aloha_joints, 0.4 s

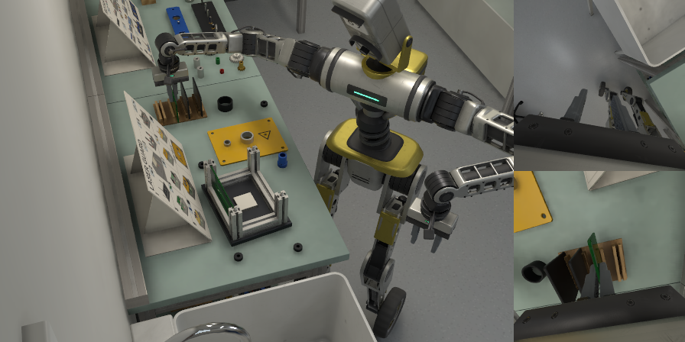R joints -51 56 70 89 -112 103 -83, 158 -653 95, 0 0 -100, 75 -66 0, 4. L joints 125 70 -124 121 -80 84 46, 360 300 172, 0 0 -100, -2 -100 0, 44. Torso joints 474. Base. Camera 1444 483 1475, -59 -37 -72, -53 85 0
[2.188, 1.229, -2.158, 2.118, -1.399, 1.472, 0.802, 0.40, -0.883, 0.972, 1.228, 1.545, -1.952, 1.801, -1.449, 0.04, 0.474, 0.000, 0.000, 0.000]

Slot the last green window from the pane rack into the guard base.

[2.188, 1.230, -2.158, 2.118, -1.399, 1.472, 0.802, 0.40, -0.941, 1.033, 1.430, 1.704, -1.846, 2.009, -1.307, 0.00, 0.474, 0.000, 0.000, 0.000]
